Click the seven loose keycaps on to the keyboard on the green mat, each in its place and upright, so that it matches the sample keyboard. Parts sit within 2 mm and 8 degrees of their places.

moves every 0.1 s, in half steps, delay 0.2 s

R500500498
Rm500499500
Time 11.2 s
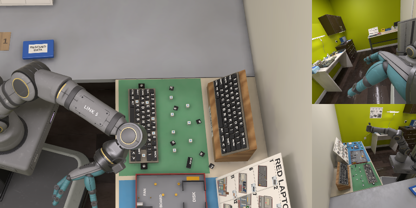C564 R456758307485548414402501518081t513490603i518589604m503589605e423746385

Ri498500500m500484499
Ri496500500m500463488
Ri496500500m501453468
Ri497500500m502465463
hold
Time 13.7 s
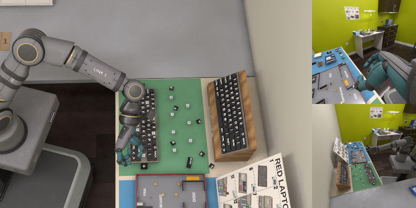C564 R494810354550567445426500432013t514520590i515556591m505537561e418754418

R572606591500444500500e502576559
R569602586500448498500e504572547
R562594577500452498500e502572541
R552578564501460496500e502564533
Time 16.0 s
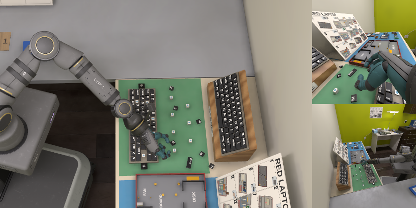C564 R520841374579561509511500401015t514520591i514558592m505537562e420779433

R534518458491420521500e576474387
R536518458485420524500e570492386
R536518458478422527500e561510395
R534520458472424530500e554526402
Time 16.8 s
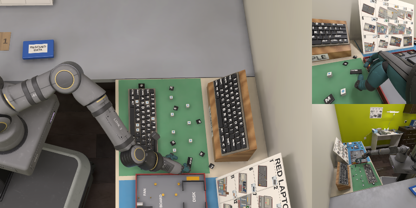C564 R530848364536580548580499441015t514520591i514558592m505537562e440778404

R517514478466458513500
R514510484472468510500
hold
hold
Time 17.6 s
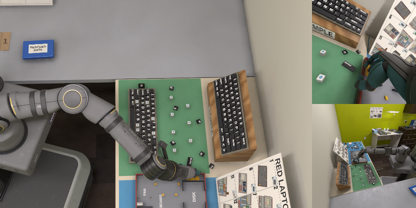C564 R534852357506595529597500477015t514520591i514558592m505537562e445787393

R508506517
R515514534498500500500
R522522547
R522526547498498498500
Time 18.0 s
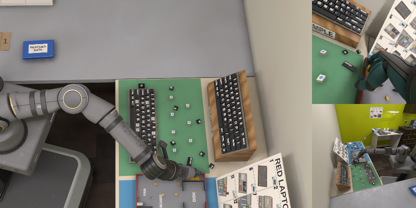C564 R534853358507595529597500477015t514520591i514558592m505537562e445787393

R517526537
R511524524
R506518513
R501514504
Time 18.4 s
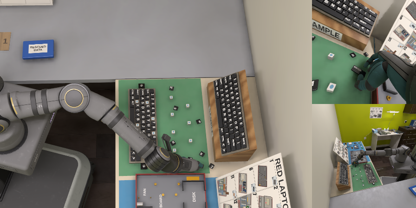C564 R538857365507596528597500478015t514520591i514558592m505537562e445789395

R500508500
hold
hold
Rt500505500i500495500
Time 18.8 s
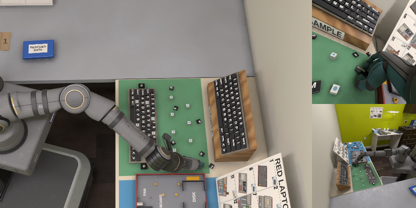C564 R538859366507596528597499478014t514520590i514559592m505537562e445791395

hold
Ri500495500
Ri500495500
Ri500495500
Rt500502500i501495500
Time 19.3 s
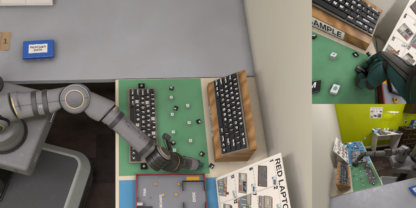C564 R538859366507596528597499478008t514524590i515554592m505537562e445791395

Rt500499500i500499499
Rt501503498i501496497m500500498
R500500500t500507497i501493496m500500497
R500496500t501508497
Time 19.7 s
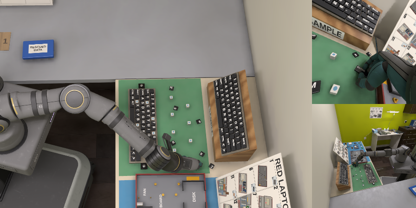C564 R538859366507596528597499478006t514525590i515551592m505537562e445791395

R500486500t501509497i502491496m500500497
R500476498t500506498i501494498
R498468498t500503499i501496499m500500497
R498466498
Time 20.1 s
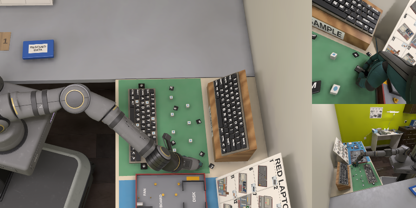C564 R538859366507596528597499478005t515525590i515550591m505537559e445791395

R498470500m500500497
R500480500i500496498
hold
Rm500501498
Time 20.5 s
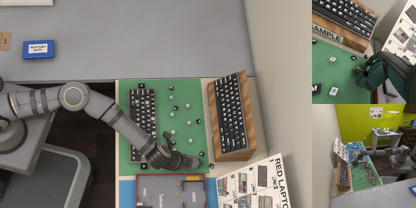C564 R538854366507596528597499478005t515525590i516550592m505537556e445788396

hold
hold
hold
R494484499502500500500
R484468500504498501500t500502499i500497499m500500501
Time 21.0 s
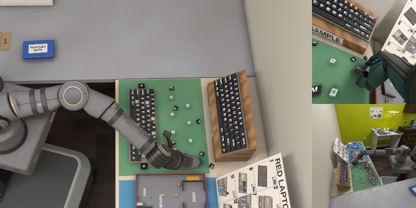C564 R538853366507596528597499478006t515525591i515550592m505538553e445788396

R465456503508494499500i500498499m500500502e489466523
R445452507512490498500m500499503e487452524
R426458510514486498500e480444530
R412466510516482498500e476440525
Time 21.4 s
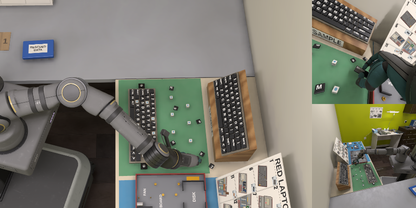C564 R534848367507595532598500480006t515525591i515550592m505537555e443783398

R399478512516480498500m500500501e475442523
R391488513516478500500e475448521
R387500515512478502500t501504499i501496499e477456519
R387510515510478501500i501496498e479464517
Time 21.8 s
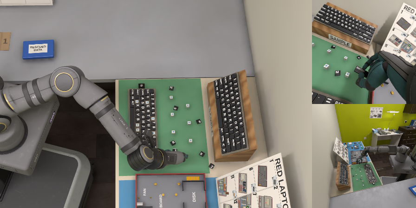C564 R522843369506592539599499488006t515525591i515550592m505537556e440776402

R395524514506480501500m500500499
R410534512504482503500t500504498
R434542507500486502500
R459542504
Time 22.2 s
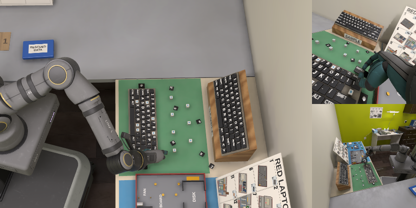C564 R505845371501590544600499498006t515525591i515550592m505537556e437770405

R480532501t500503499i500497499
Rm500500501
hold
hold
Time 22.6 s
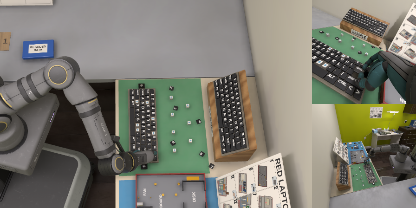C564 R498851372499590543600500503006t515525591i515550592m505537556e437770405

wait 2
R498508498502504500500t501505498i501496498
R499518496502508500500m500500499
R499522496t501506498i501495498m500501498
R501520496
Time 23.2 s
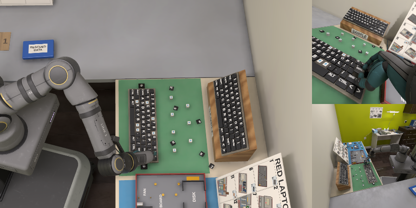C564 R498852372499590543600500503006t515525591i515550592m505537556e437770405

R500514498
R500510500t500504498i501496498
Rt500501499i500499499
Rt500499500i500501500
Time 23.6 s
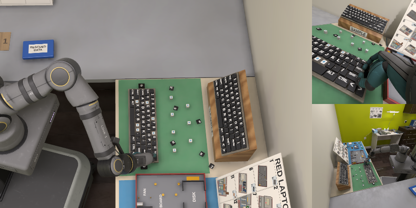C564 R498855372500590544600500500006t515525591i515550592m505538555e438772405

Rt500498500i500502500
Rt500497500i500503500
Ri499504501
Rt499495501i499505501
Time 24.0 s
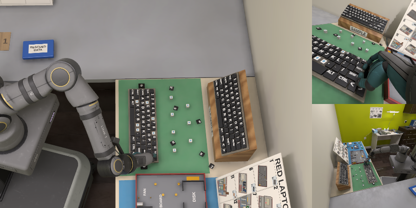C564 R498855372500590544600500500007t515525590i516550591m505538555e438772405

Rt499495501i499506501
Rt499495501
Rt499496501i499505501
hold
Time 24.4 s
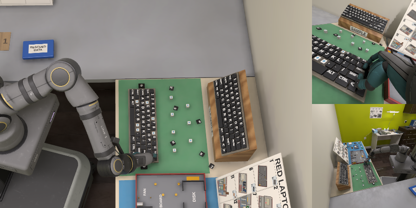C564 R498855372500590544600500500012t515521590i515553591m505538555e438772405

R500500498t499501500i500501500m500499508
Rt499504499i500497499m500499507
R500496500t500507498i501493498m500500503e497500506
R500492500t500509497i502490496m500500497e497500508
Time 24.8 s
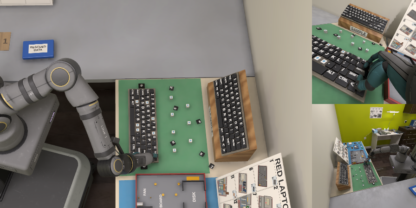C564 R498855372500590544600500500015t515519591i515556591m505537559e438772405

R500490500t500508498i501492497m500500497
R500492500t500506498i501494498m500500497
Rt500496502i499502503m500500504
Rt500499503i500500504m500500505
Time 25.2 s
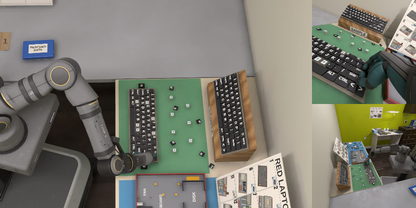C564 R498854372500590544600500500000t515528588i516546588m505537558e438772405

Rt500500502i500499503
Rt500502501i500496501
Rt500504500i500496500
Rt500505500
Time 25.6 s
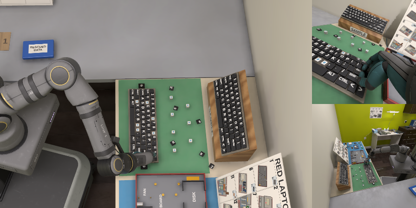C564 R498854372500590544600500500001t515528590i516546592m505537562e437772406

hold
Rt500504500
R498502500t500504500
R498506500t500504500
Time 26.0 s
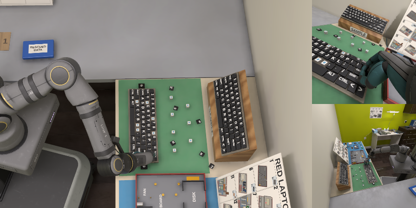C564 R498854372500590544600500500000t515533591i516543592m505537562e437772406

R498510500t500503498i501496498
R500512498t501506496i502492495m500500497
R500512498t501508494i502490493
R500512498
Rm500500497
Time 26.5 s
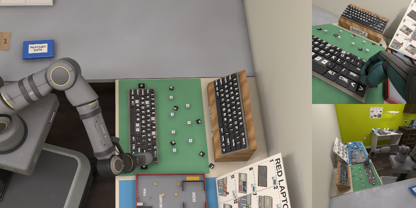C564 R498855372500590544600500500000t515534590i516543592m505537562e438772405

hold
Rt501508496m500500497
Rm500500497
hold
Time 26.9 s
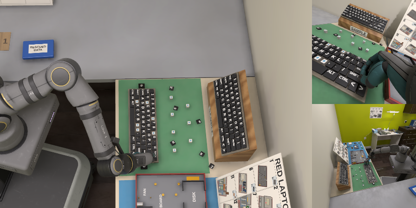C564 R498856372500590544600500500000t515534589i517542591m506537557e438773405

Rm500500498
Rm500500498
R500500500m500501498
R500490502502500500500i502492495
R506474515510502501500t500503499i500498498m500500502
R512460534520504501500t500494502i499508500
R523456566536508499500t499486501i498516500m500499505e488476502
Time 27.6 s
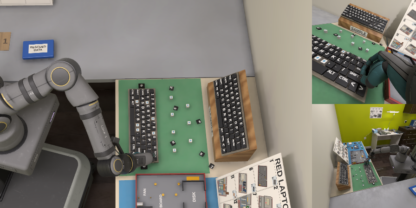C564 R498856372500590544600500500000t515534589i516542591m506538553e438772405

R535462596549512499500i498515501e487480506
R544470621553516497500m500500505e486484514
R550478636549518497500t500496500m500500505e483486524
R551486644539520495500i500501500e479490535
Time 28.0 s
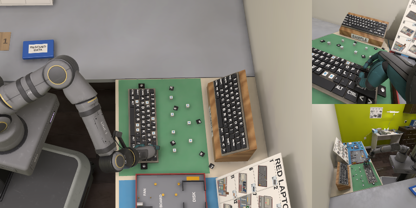C564 R502849383503580560600500495011t514523590i514557591m506536558e436768406

R550494650527520496500e473494547
R550502650512520498500e468498556
R550508648500518500500e463504562
R546516634490516503500e466512560
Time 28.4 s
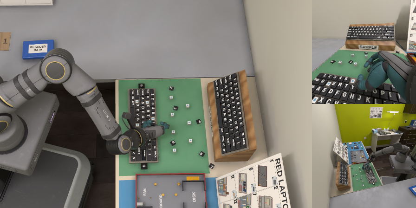C564 R509846403510567574599500486015t514520590i514559592m506536562e433767410

R539524616483516504500
R529530587481512504500
R520532559486510502500
R512526532490504501500
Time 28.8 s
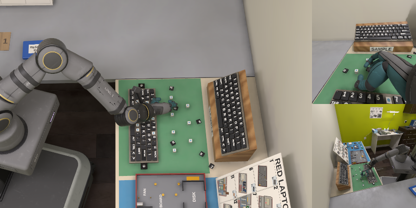C564 R517848425516569571597501478015t514520590i514559592m506536562e428768419

hold
hold
hold
hold
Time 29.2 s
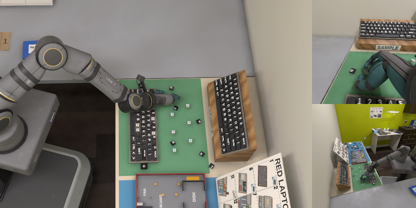C564 R519853433517573566597500474015t514520590i514559592m506536562e427771422

hold
hold
hold
R499498496
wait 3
R500498498
